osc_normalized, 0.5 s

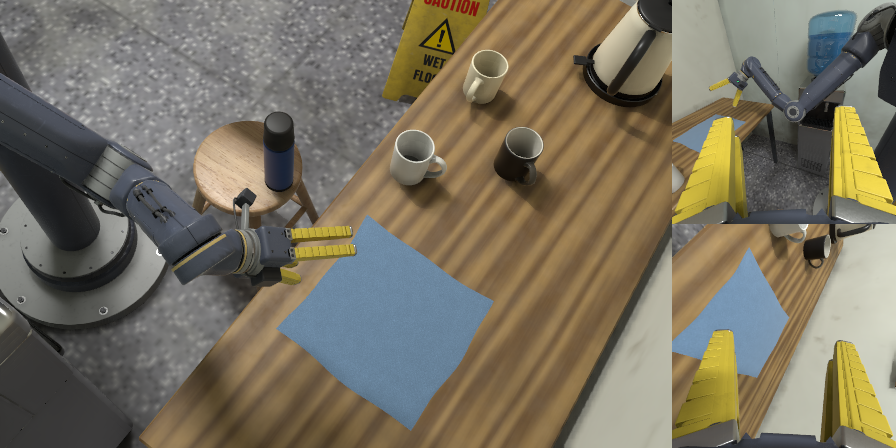R 716 -432 1006, 77 26 -59, 60 5 80, 110. L 470 76 1157, -20 -98 -7, -98 20 6, 110. Camera 673 -875 2003, 5 45 -89, 100 3 7

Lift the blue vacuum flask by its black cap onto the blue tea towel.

[-0.120, 0.379, -0.116, -0.318, 0.073, 0.258, -1.00, 0.000, 0.000, 0.000, 0.000, 0.000, 0.000, -1.00]
